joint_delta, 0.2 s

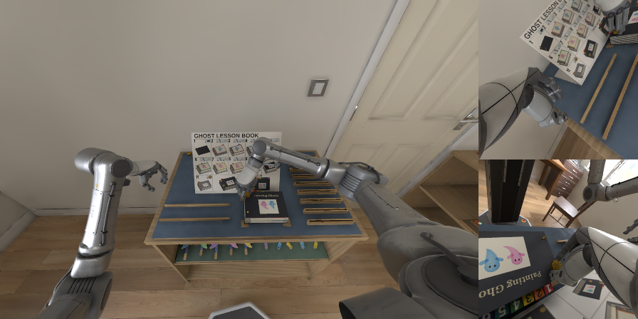R joints 48 44 -50 99 99 -82 -69, 556 -139 866, 0 0 -100, -55 83 0, 11, tips 15 30 134, 17 67 135, 7 47 75, -11 43 66. L joints 27 20 -4 116 42 -101 -11, 618 224 954, 0 0 -100, -74 67 0, 33, tips 15 -26 135, 26 -75 135, 7 -75 136, -11 -43 71. Torso joints 759. Base. Head -12 41. Camera 139 -16 1465, 73 -15 -67, -20 -98 0

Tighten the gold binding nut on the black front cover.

R434544520599384639759489t501508498i501493498m500500498r500501497 L500500500501500500500501t500500500i500500500m500500500r500500500 B500500500
